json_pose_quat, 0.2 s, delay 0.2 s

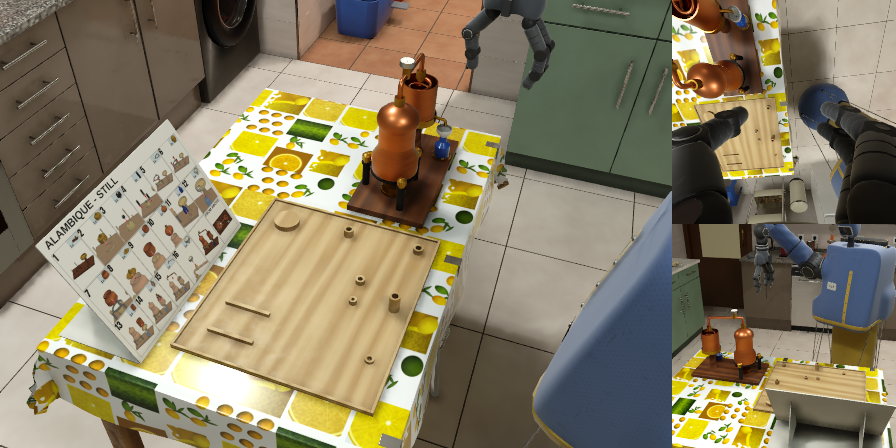R 548 -243 421, 0 0 -100, -97 -25 0, 95, tips 0 -60 177, 15 58 178, -15 58 178. Base. Camera -27 792 1046, 52 -53 -67, -71 -71 0
{"arm": {"position": [0.548, -0.243, 0.421], "rotation": [0.000, -0.790, 0.613, 0.002], "gripper": 0.095, "thumb": [0.000, -0.060, 0.177], "index": [0.015, 0.058, 0.178], "middle": [-0.015, 0.058, 0.178]}, "base": [0.000, 0.000, 0.000]}

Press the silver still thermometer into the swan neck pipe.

{"done": true}
